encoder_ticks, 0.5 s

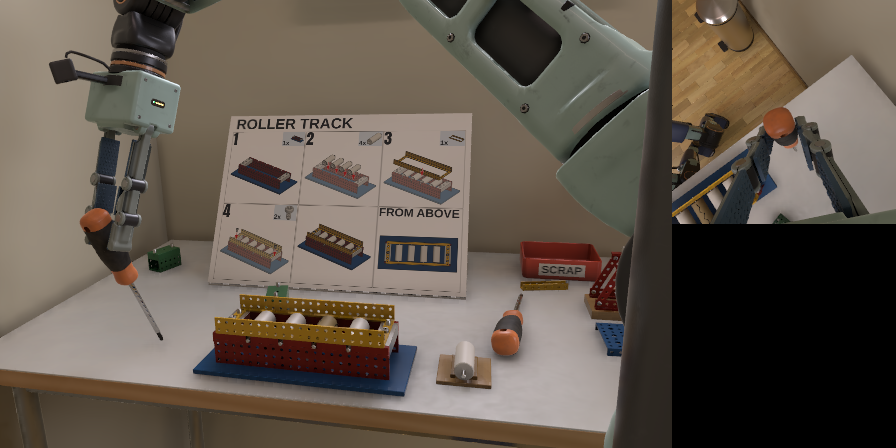R joints -25 45 13 55 10 82 -99, 505 400 169, -22 25 -94, 75 67 0, 33. Torso joints 256. Base. Camera -208 274 347, 95 -19 -26, -21 -98 -3
1760,2564,2197,2679,2163,2984,927,33,256,0,0,2048

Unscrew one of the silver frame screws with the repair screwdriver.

2031,2468,2272,2983,2473,2871,788,28,256,0,0,2048
